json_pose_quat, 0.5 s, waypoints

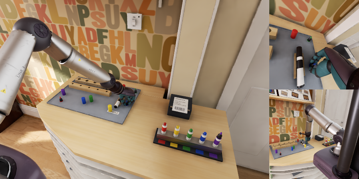R 673 -129 23, 0 0 -100, 82 -58 0, 12, tips 15 32 124, 24 57 126, 6 59 125, -10 40 66, -21 39 59. Base. Camera 18 -400 643, 76 26 -59, 32 -95 0
{"arm": {"position": [0.673, -0.129, 0.023], "rotation": [0.000, -0.888, -0.460, 0.000], "gripper": 0.012, "thumb": [0.015, 0.032, 0.124], "index": [0.024, 0.057, 0.126], "middle": [0.006, 0.059, 0.125], "ring": [-0.010, 0.040, 0.066], "little": [-0.021, 0.039, 0.059]}, "base": [0.000, 0.000, 0.000]}

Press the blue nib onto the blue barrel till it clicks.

{"arm": {"position": [0.671, -0.137, 0.047], "rotation": [0.000, -0.889, -0.458, 0.000], "gripper": 0.011, "thumb": [0.015, 0.029, 0.124], "index": [0.023, 0.057, 0.126], "middle": [0.006, 0.051, 0.125]}}
